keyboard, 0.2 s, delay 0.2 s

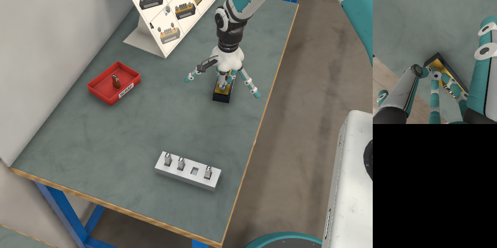R 117 859 822, 0 100 0, 29 0 96, 21, tips 0 -15 148, 112 -36 130, 14 16 149, -12 16 149, -113 -37 129. Base. Camera 1783, 0 80 61, 100 0 0

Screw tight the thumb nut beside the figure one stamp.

> f1 e22 x15 thumb 0 1 -1
